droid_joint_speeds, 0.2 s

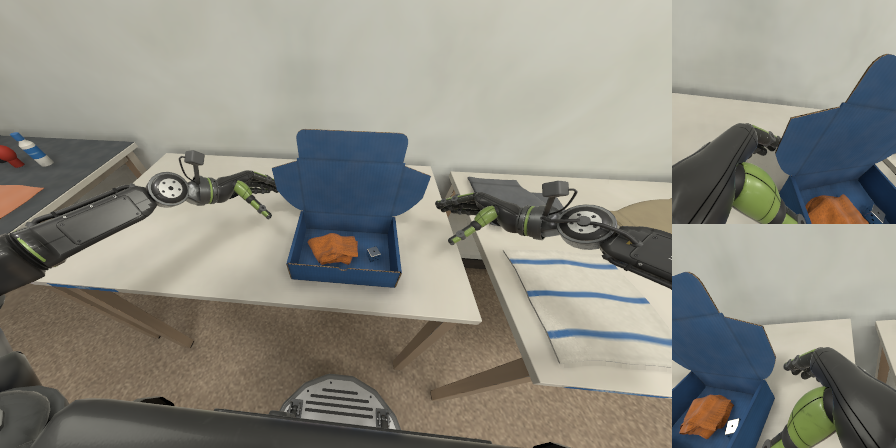R joints 92 77 -107 109 -54 20 -161, 485 -225 962, -1 79 -61, 100 2 0, 96, tips 15 -12 123, 21 104 125, 4 106 126, -12 107 121, -28 104 102. L joints 62 69 -70 101 112 -28 29, 524 207 963, 0 -82 -58, -100 0 0, 96, tips 15 12 123, 21 -103 125, 4 -106 125, -13 -107 122, -28 -104 103. Torso joints 387. Base. Head 5 48. Camera 101 7 1354, 66 6 -75, 9 -100 0

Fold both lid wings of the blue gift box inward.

[-0.31, 0.02, 0.24, -0.16, 0.58, 0.00, -0.53, 0.00, 0.000, 0.000, 0.000, 0.000, 0.000, 0.000, 0.000, 0.000, 0.000, 0.000, 0.000, 0.000, 0.000, 0.000, 0.000, 0.01, 0.00, -0.02, 0.04, -0.06, 0.03, 0.07, 0.00, 0.000, 0.000, 0.000, -0.001, -0.005, 0.001, 0.000, 0.000, 0.000, 0.000, 0.000, 0.000, 0.000, 0.000, 0.000, 0.000, 0.000, 0.000, 0.00, 0.00, 0.00]
